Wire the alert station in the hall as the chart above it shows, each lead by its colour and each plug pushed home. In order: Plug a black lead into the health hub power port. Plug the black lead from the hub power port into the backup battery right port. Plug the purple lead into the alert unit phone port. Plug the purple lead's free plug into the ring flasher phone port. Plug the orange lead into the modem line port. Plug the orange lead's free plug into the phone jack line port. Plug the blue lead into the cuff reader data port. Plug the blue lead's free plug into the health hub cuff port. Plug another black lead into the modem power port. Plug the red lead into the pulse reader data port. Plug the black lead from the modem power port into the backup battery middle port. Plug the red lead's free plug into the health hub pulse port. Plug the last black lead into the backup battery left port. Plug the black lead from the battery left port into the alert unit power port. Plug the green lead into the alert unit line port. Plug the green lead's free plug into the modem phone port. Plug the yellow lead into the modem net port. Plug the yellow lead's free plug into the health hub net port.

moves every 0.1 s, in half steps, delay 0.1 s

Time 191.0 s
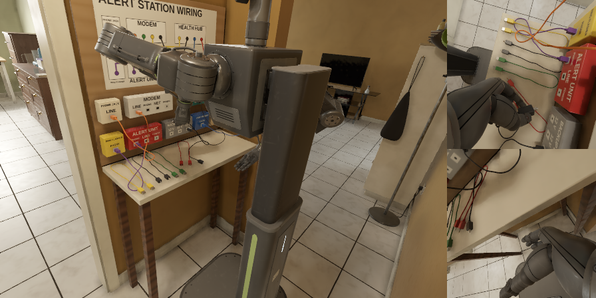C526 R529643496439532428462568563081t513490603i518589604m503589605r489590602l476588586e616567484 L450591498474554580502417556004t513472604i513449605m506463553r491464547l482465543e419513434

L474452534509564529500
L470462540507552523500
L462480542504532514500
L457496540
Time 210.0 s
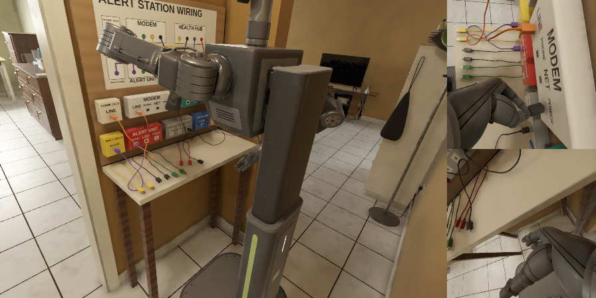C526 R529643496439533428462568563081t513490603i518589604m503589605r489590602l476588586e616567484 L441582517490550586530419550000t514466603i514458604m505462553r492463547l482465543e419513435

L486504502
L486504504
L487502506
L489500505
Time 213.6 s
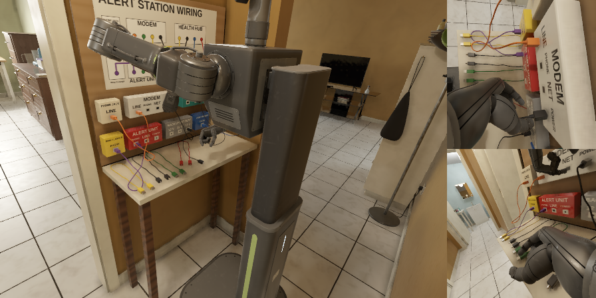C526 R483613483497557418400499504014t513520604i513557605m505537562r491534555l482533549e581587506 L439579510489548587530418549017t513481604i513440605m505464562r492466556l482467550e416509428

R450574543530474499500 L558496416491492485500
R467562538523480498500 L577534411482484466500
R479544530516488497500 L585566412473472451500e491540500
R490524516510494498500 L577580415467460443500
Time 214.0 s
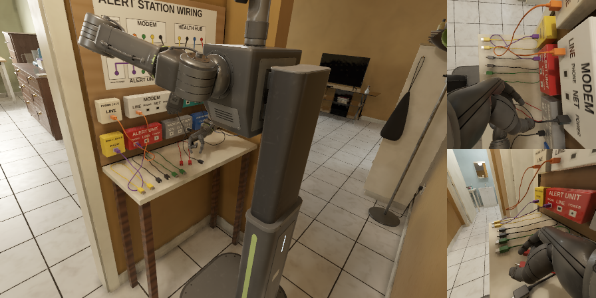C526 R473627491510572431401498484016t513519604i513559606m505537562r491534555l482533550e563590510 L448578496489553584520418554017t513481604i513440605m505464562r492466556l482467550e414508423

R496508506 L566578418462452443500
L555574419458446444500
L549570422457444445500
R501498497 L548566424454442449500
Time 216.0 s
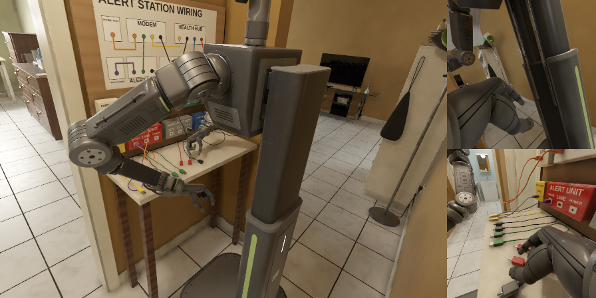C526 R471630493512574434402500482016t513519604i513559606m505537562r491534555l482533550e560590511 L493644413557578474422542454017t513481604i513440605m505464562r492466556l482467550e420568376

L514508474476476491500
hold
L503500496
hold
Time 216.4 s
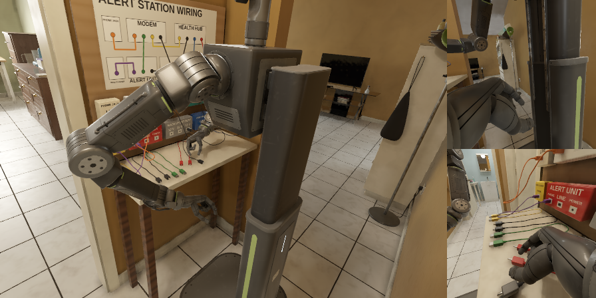C526 R471630493512574434402500482016t513519604i513559606m505537562r491534555l482533550e560590511 L496647407566569472434537435017t513481604i513440605m505464562r492466556l482467550e423569369

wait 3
L503500501
R504498498
L503500501
hold
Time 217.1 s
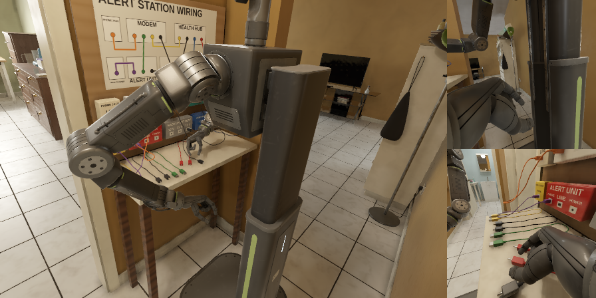C526 R471630493512574434402500482016t513519604i513559606m505537562r491534555l482533550e560590511 L496647407566569472434537435017t513481604i513440605m505464562r492466556l482467550e423569369

R502500499
hold
R498502496
R481518487503498501500
R464536479
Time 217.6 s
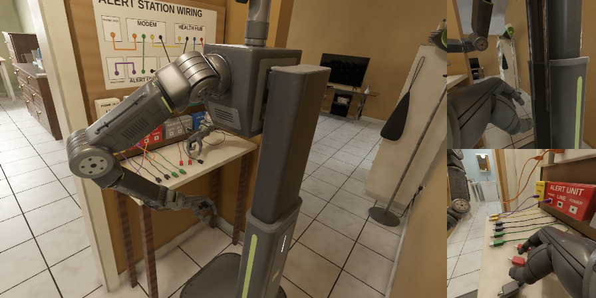C526 R471630493512574434402500482016t513519604i513559606m505537562r491534555l482533550e560590511 L496647407566569472434537435017t513481604i513440605m505464562r492466556l482467550e423569369

R468542484503498501500
R484534494
R497524499
R503516501t500503500i500496500
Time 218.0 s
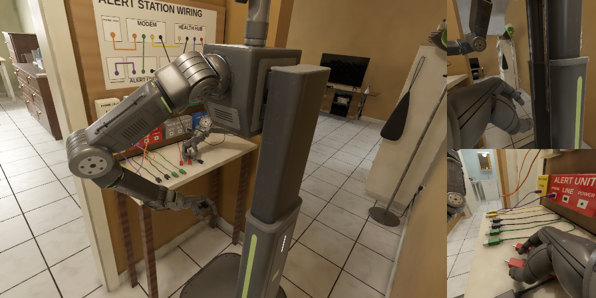C526 R466637491513575435402500480017t513519604i513559606m505537562r491534555l482533550e554592509 L496647407566569472434537435017t513481604i513440605m505464562r492466556l482467550e423569369

Rt500505500i500494500
R503504496t500505500i500494500
Rt500504500i500494500
Rt500504500i500494500
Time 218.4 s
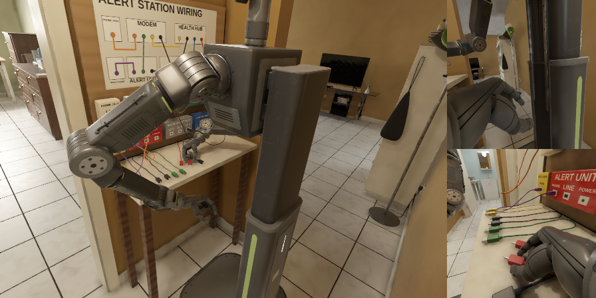C526 R466639490513575435402500481009t513523604i513553606m505537562r491534555l482533550e553593508 L496647407566569472434537435017t513481604i513440605m505464562r492466556l482467550e423569369

R501500497t500504500i501493500
R503500496t500501500i501497499
R503498496t501508497i502490496m500500499r500500499l500500499
R503494496t501515495i502484493m500500497r500500497l501500498
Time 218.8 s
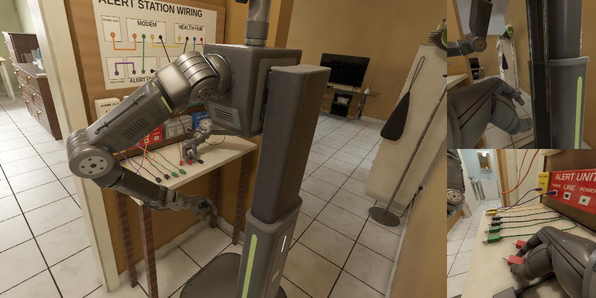C526 R466639490513575435402500481006t513524605i514550606m505537562r491534555l482533550e553593508 L496647407566569472434537435017t513481604i513440605m505464562r492466556l482467550e423569369

R502484499t502520493i503481492
R502474499m500500497l501500498
R501462502t502520493m500500497r500500498l501500498
R501458502r500500498
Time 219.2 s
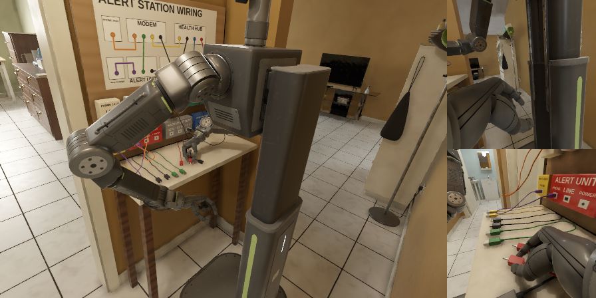C526 R466636490513575436402500481005t513525604i513548605m505537559r491534553l482533547e554592508 L496647407566569472434537435017t513481604i513440605m505464562r492466556l482467550e423569369

R503468501m500500497r500500498l500500498
hold
Rm500500498r500500498l500500498
Rm500500498r500501498
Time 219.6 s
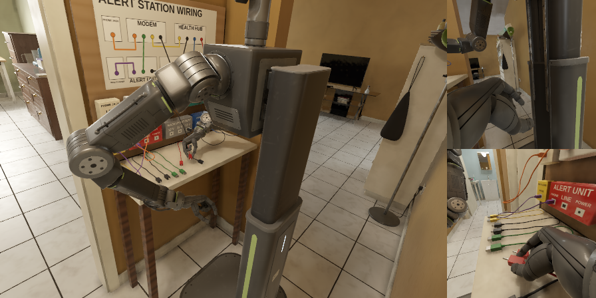C526 R466631490513575436402500481005t513526604i513549605m506537555r492533550l482533545e555592510 L496647407566569472434537435017t513481604i513440605m505464562r492466556l482467550e423569369

hold
R503496496497500499500
R513480481489510494500m500501498r500501499l500501499
R524458467478522486500
R539438466468534475500
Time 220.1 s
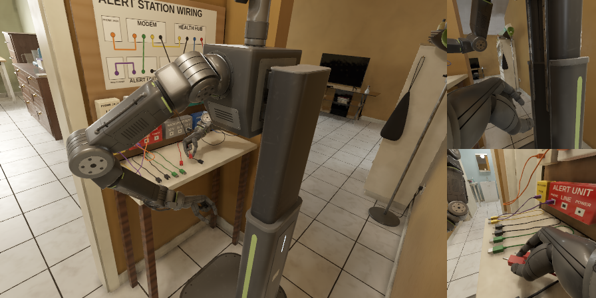C526 R467629488512572432401502484005t513526604i513549605m506538553r492535548l482534544e556592510 L496647407566569472434537435017t513481604i513440605m505464562r492466556l482467550e423569369

R550424483465544468500
R552418517462552462500t503519493r500501499l500501499
R547418549463558460500
R539420570465562459500
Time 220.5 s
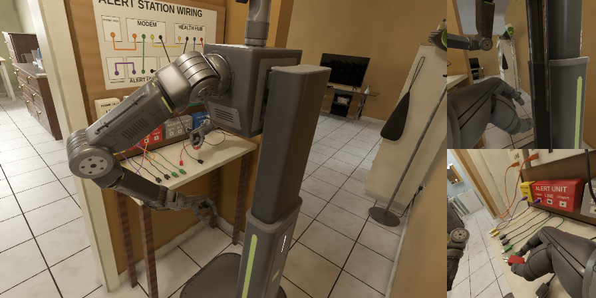C526 R475615487503555416403521510005t513526604i513549605m506538552r492535547l482535543e569590510 L496647407566569472434537435017t513481604i513440605m505464562r492466556l482467550e423569369

R534422577465564459500
R534422572464564457500e551462520
R536422563463562458500
R543420553463560458500
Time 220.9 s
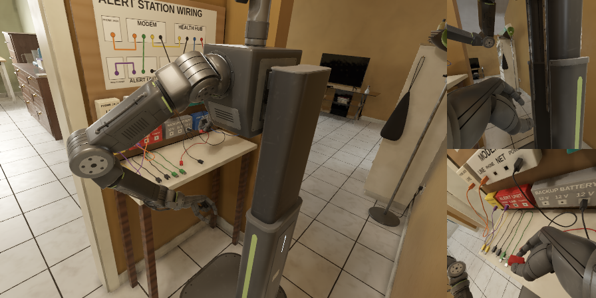C526 R480600500480538410423551539005t513526604i513549605m506538552r492536547l482535542e580583514 L496647407566569472434537435017t513481604i513440605m505464562r492466556l482467550e423569369

R549420552464558457500e559420545
R554424572476556458500e560400553
R555430594488554459500
R555432602502554462500e548378546
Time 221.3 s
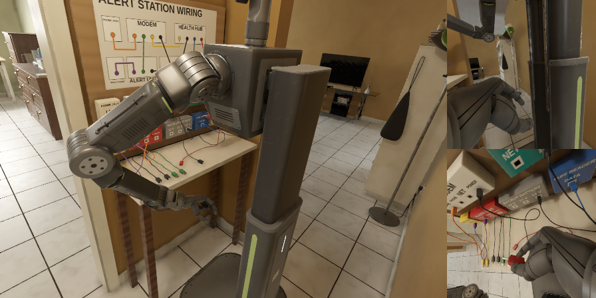C526 R488586512456531416457575550005t513526604i513549605m506538552r492536547l482535542e590570521 L496647407566569472434537435017t513481604i513440605m505464562r492466556l482467550e423569369

R553436599509554463500e544366541
R554462587514552460500e535374532
R557498579515548456500e523384525
R561532588517546457500e512410516
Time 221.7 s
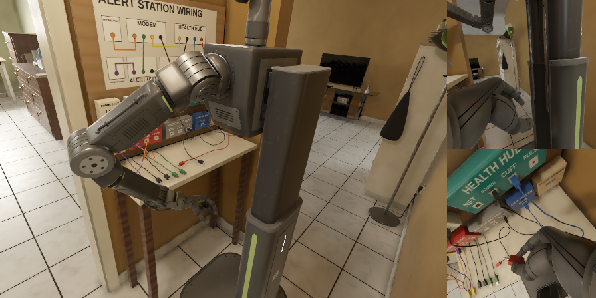C526 R497578531440548436495578562005t513526604i513549605m506538552r492536547l482535542e598547528 L496647407566569472434537435017t513481604i513440605m505464562r492466556l482467550e423569369

R564554605521542459500e501434513
R564572607523540465500e495466509
R560586600524538471500e492494506
R551602584525538482500
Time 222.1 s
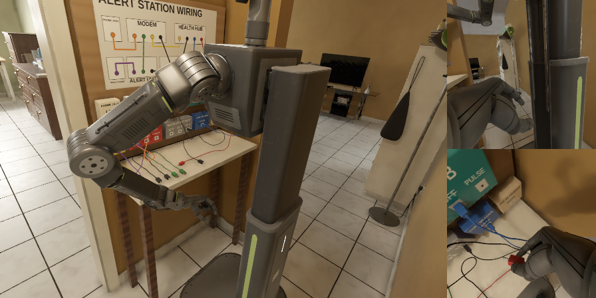C526 R508589550440568458530567567005t513526604i513549606m506538552r492536547l482535542e600535531 L496647407566569472434537435017t513481604i513440605m505464562r492466556l482467550e423569369

R537610575527540492500
R520598581533546500500
R502578594541548507500
R487558595544544508500
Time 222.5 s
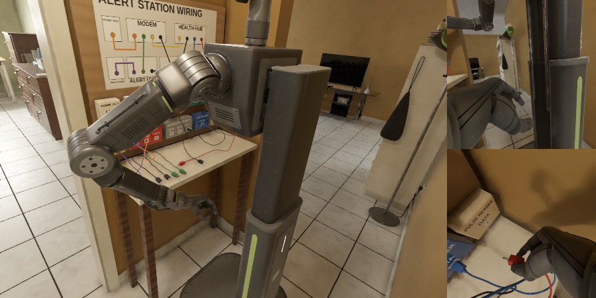C526 R513607567435575487551555567005t513526604i513549606m506538552r492536547l482535542e599545529 L496647407566569472434537435017t513481604i513440605m505464562r492466556l482467550e423569369

R475546583539534508500e451612475
R469546556527522505500
R471548531516512501500
R482536513
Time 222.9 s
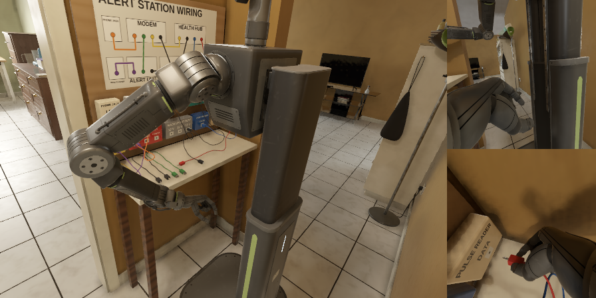C526 R508616581432572515561544566005t513526604i513549606m506538552r492536547l482535542e591564524 L496647407566569472434537435017t513481604i513440605m505464562r492466556l482467550e423569369

hold
hold
hold
hold
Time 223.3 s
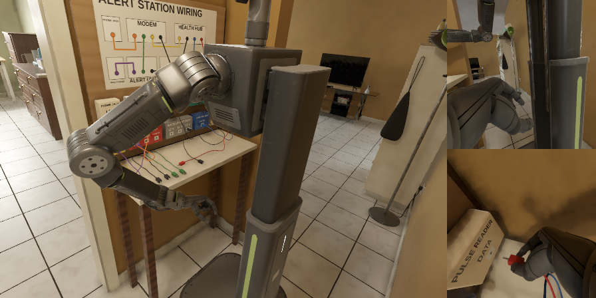C526 R507620583432572517562542566005t513526604i513549606m506538552r492536547l482535542e588569523 L496647407566569472434537435017t513481604i513440605m505464562r492466556l482467550e423569369

R486498509500502500500
R474498521500504500500
R473496522500504500500
R481498516
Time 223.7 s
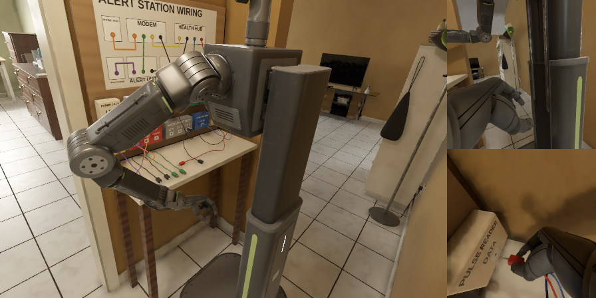C526 R504620585433572518563542565005t513526604i513549606m506538552r492536547l482535542e585571524 L496647407566569472434537435017t513481604i513440605m505464562r492466556l482467550e423569369

R492498506
hold
hold
hold
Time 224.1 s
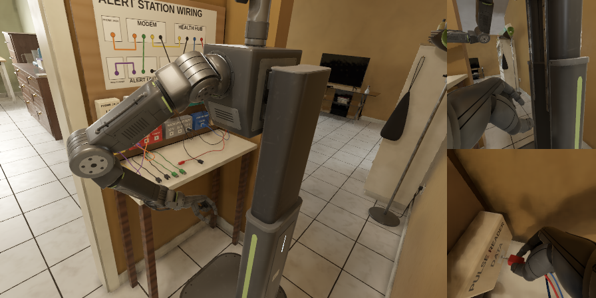C526 R502619587433572519563542565005t513526604i513549606m506538552r492536547l482535542e581572524 L496647407566569472434537435017t513481604i513440605m505464562r492466556l482467550e423569369

hold
hold
R500498500
R501498502
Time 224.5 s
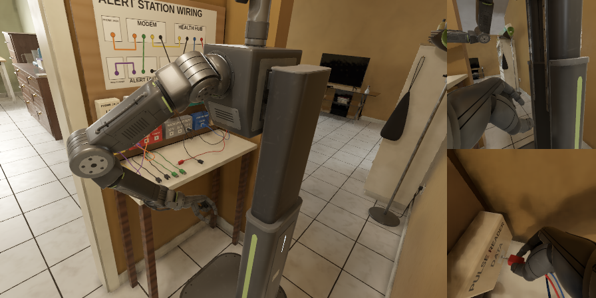C526 R502619587433572519563542565005t513526604i513549606m506538552r492536547l482535542e581572524 L496647407566569472434537435017t513481604i513440605m505464562r492466556l482467550e423569369

R497498504
R495500504
R493498503499504498500
R493496503499506498500
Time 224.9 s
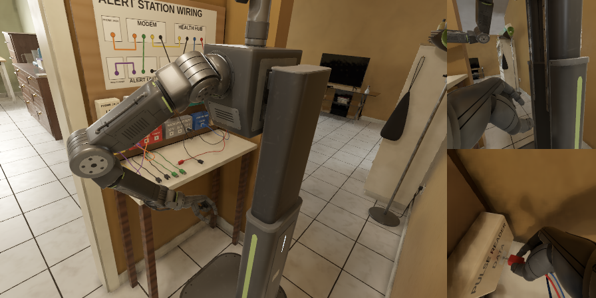C526 R501620588433572519563542565005t513526604i513549606m506538552r492536547l482535542e580573525 L496647407566569472434537435017t513481604i513440605m505464562r492466556l482467550e423569369

R494496501499506498500
hold
hold
hold
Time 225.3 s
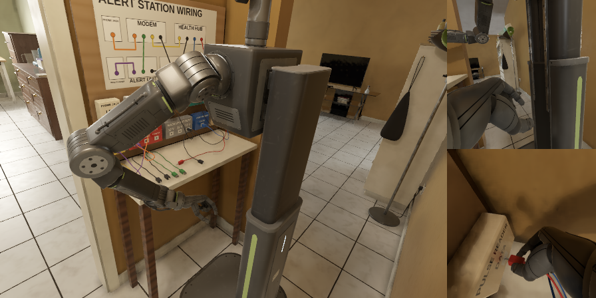C526 R501619588434573520566542562005t513526604i513549606m506538552r492536547l482535542e578573525 L496647407566569472434537435017t513481604i513440605m505464562r492466556l482467550e423569369

R493498503500504500500t504520493i504480491
R488498508501508502500
R485498509501510502500
R485498509501508502500
R485498509503506501500
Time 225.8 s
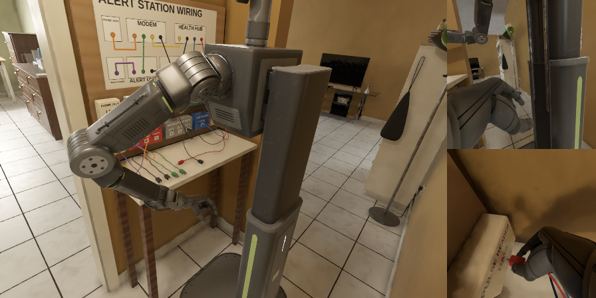C526 R500619589435573523568542560004t512527604i513549606m506538552r492536547l482535542e576575525 L497647407566569472434537435017t513481604i513440605m505464562r492466556l482467550e423569369

R486498509503506501500 L500500500
R487498506
R489498505
Rt509518493i504478490
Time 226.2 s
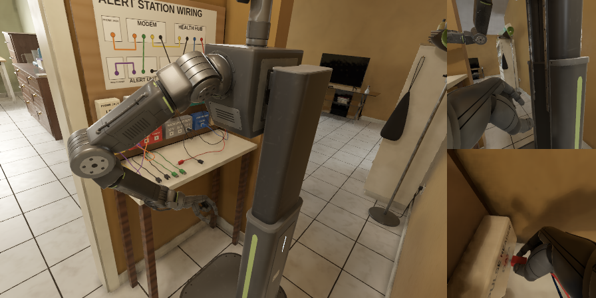C526 R499619589436572526570542557004t509528603i513550606m506538552r492536547l482535542e574576525 L497647407566569472434537435017t513481604i513440605m505464562r492466556l482467550e423569370

hold
hold
hold
R497498499t508516494i503480491 L492486535497504499500
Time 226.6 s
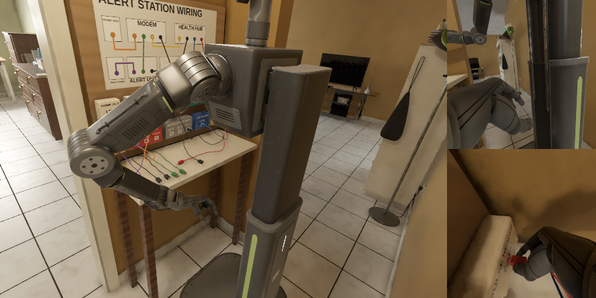C526 R498619590436572526570542557004t510528603i514550606m506538552r492536547l482535542e573576525 L497647407566569472434537435017t513481604i513440605m505464562r492466556l482467550e423569369

R500498496t504507498i501490497 L485470576495508498500e480496560
R500498496t499500500i501500500 L479454611492510497500e472492591
R503498496t499499500i501501500 L481444628490510498500e477492597
R505496496t500498500i501501500 L485436637490510502500e482490599
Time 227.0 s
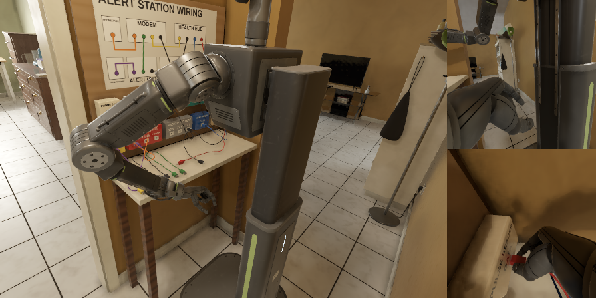C526 R498619590436572526570542558005t511527603i513552606m506538552r492536547l482535542e574576525 L494642418566568467432536436017t513481604i513440605m505464562r492466556l482467550e420569378

R506492495t500498500i500501500 L488432640489510505500
R510486493t500496500i500503500 L491430641488506508500
R515480491t501493501i499508499m500499504r500500503l501498502 L492430643488502508500
R523476487t502495501m500498506r500499503l500498504e529480504 L488432645489496510500e499462611
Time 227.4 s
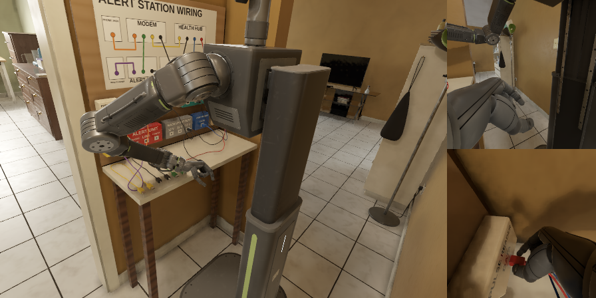C526 R499618589436572526570542558009t510525604i514555606m506538552r492536547l482535542e575575525 L491630443562566458427530438017t513481604i513440605m505464562r492466556l482467550e417566397

R530470484i499504499m500499507r500498506l500499503 L481440644491492513500e506466599
R536464483t501499500i499500500m500500505r500500503l500500505 L467466637491482518500e514476582
R543460478t501499500m500500504r500500503 L451498627489474523500
R552458465498498501500i500499500r500500502 L442530607490470525500
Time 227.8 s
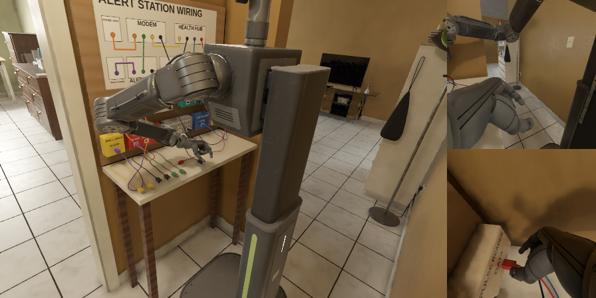C526 R504614587436572526570542558016t512520604i513561605m506536560r492534552l482533546e582571525 L487620470559568456428519433017t513481604i513440605m505464562r492466556l482467550e418560416

R562462449493494499500r500499503 L440550583490472525500
R565480421477484493500r500500502l500500501e578412501 L447552562490474522500
R561500394460474486500r500500501e567382515 L456544547493478519500
R552512376448464483500e550370521 L471528527497486512500
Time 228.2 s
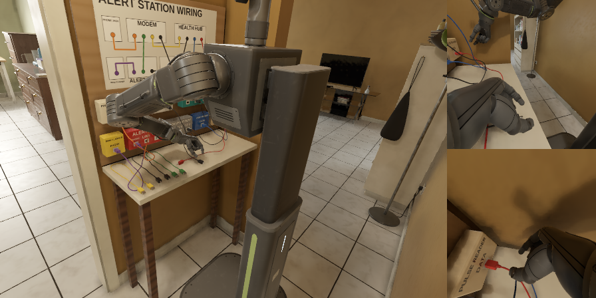C526 R515607579435574520568544558016t513519604i513560605m506536562r492534555l482533549e595560524 L477627487556572460439504421017t513481604i513440605m505464562r492466556l482467550e422560425

R543512370440460484500e531384519 L485514511
R517506366437456497500e518436505
R490502366434456511500
R467502368437458530500
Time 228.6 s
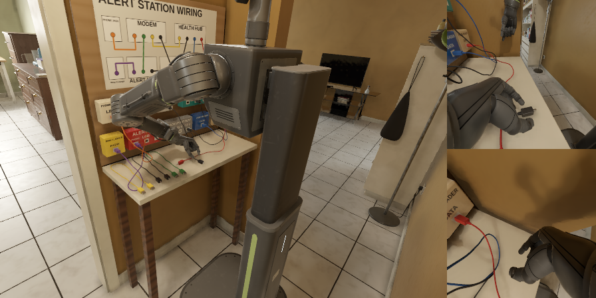C526 R523610555442579480560558556016t513519604i513560605m506536562r492534555l482533550e603541527 L473630491555574462443499418017t513481604i513440605m505464562r492466556l482467550e423561428

R451502373440462541500
R440502382447466556500
R436504391455474563500
R444520394463484568500
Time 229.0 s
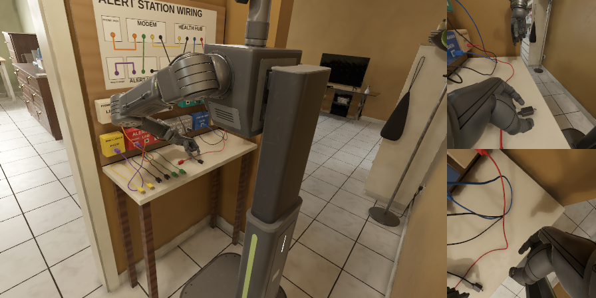C526 R515610530438551440531586540016t513519604i513560605m506536562r492534555l482533550e604547523 L473631491554575462444499417017t513481604i513440605m505464562r492466556l482467550e423561427

R456542392471492566500
R477564389480500560500
R494582384486506551500
R511590382495510540500
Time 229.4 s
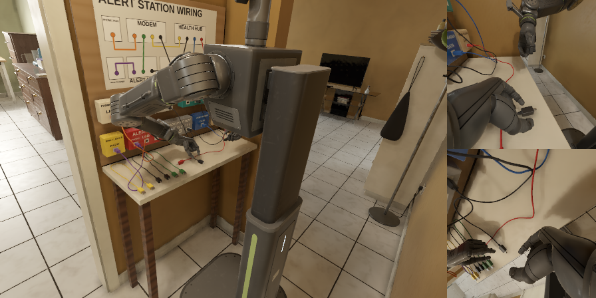C526 R507615511431510428491597522016t513519604i513560605m506536562r492534555l482533550e606566508 L473631491554575462444499417017t513481604i513440605m505464562r492466556l482467550e423561427

R517588386499514531500
R520578398504514522500
R519566409508514516500
R512552432515512513500
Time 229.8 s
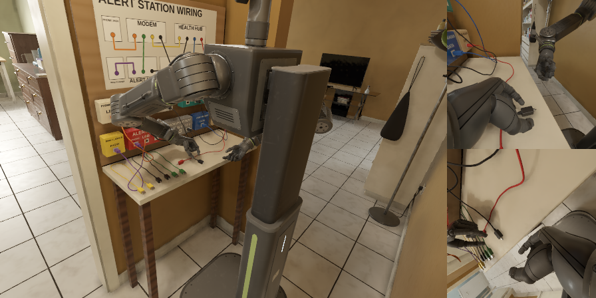C526 R509630491426492434471593521016t513519604i513560605m506536562r492534555l482533550e608577484 L473631491554575462444499417017t513481604i513440605m505464562r492466556l482467550e423561428

R502538453516510510500
R499522474514506507500
hold
hold
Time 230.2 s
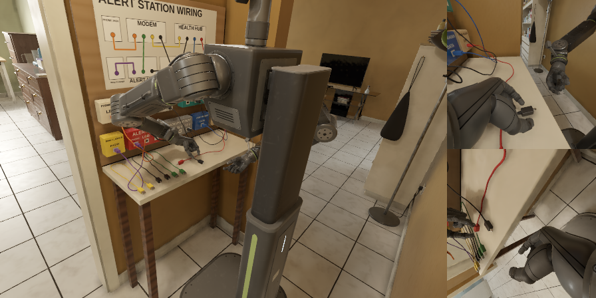C526 R511638482422492438466589531016t513519604i513560605m506536562r492534555l482533550e607579470 L473631491554575462444499417017t513481604i513440605m505464562r492466556l482467550e423561428

hold
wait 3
R499498498 L498498496
hold
hold
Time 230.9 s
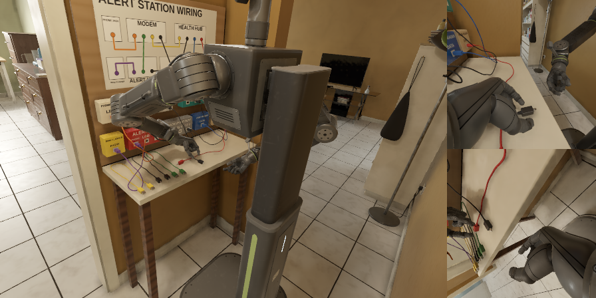C526 R511638481422493438466589532016t513519604i513560605m506536562r492534555l482533550e607579470 L473631491554575462444499417017t513481604i513440605m505464562r492466556l482467550e423561428

hold
L519516509501490502500
L536532516504482503500
L534538515504482503500e519520507
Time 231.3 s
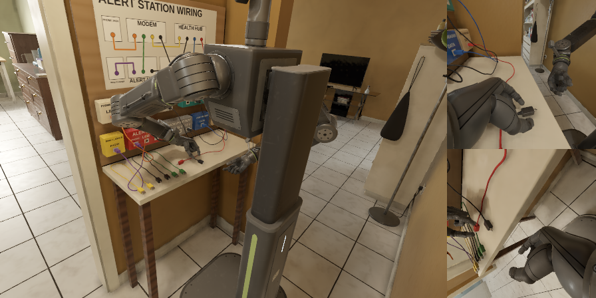C526 R510638481422493438466589532016t513519604i513560605m506536562r492534555l482533550e607579470 L474632492555575464446499416017t513481604i513440605m505464562r492466556l482467550e424561428

L517532508
L503524501
L500516500t500498500i500502500
L499508498t500496500i500505500
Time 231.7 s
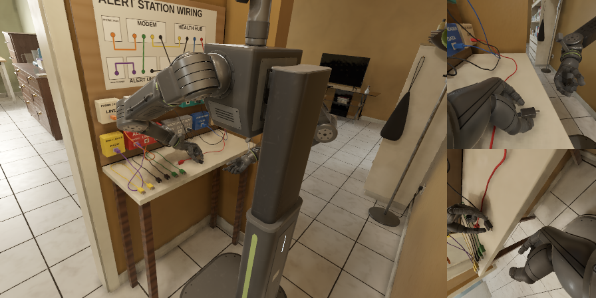C526 R510638481422493438466588532016t513519604i513560605m506536562r492534555l482533550e607579470 L477638494557576468452500412017t513481604i513440605m505464562r492466556l482467550e427565429

L503504496t500496500
L503502496t500496500i500505500
L503502496t500496500i500505500
Lt500496500i500505500
